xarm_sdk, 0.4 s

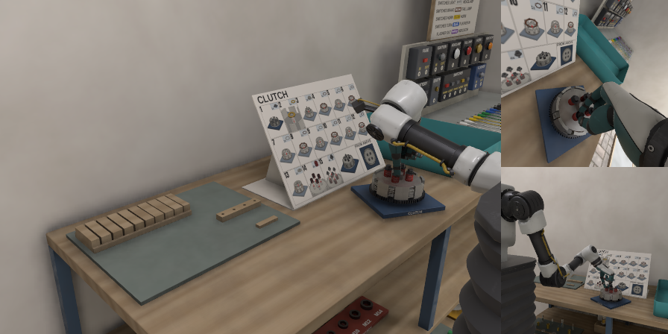R 489 -364 96, 1 -1 -100, 29 -96 1, 0, tips 11 35 124, 18 55 125, 6 45 63, -10 43 56, -22 42 51. Base. Camera -14 593 512, 68 -63 -37, -68 -73 -1
arm.set_servo_cartesian([489.0, -363.7, 96.0, 179.5, -0.7, 17.2])
arm.set_gripper_position(0)
arm.move_thumb(10.9, 35.2, 123.8)
arm.move_index(18.3, 55.1, 124.6)
arm.move_middle(6.4, 44.9, 63.0)
arm.move_ring(-9.9, 42.6, 55.8)
arm.move_little(-22.0, 41.6, 50.9)
base.move(0.0, 0.0, 0.0)

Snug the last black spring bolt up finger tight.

arm.set_servo_cartesian([487.2, -362.5, 88.3, 180.0, 0.0, 10.6])
arm.move_thumb(24.7, 59.1, 113.8)
arm.move_index(19.5, 38.1, 117.4)
arm.move_middle(6.4, 44.9, 62.9)
arm.move_ring(-10.8, 42.5, 55.8)
arm.move_little(-21.3, 40.8, 51.6)
base.move(-0.1, 0.0, 0.0)
